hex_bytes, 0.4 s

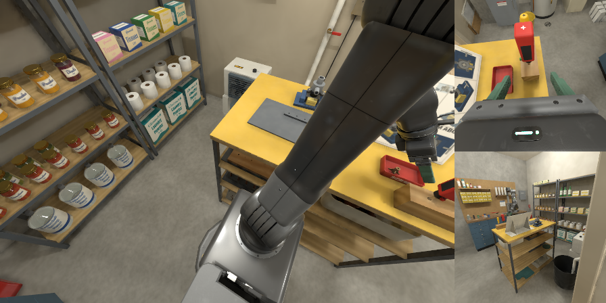R 553 417 250, 61 71 -36, -51 0 -86, 85. Base. Head 29 54. Camera 1518, 0 81 58, 100 0 0

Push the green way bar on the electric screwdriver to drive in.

8038048D58008008003A2800800800800800
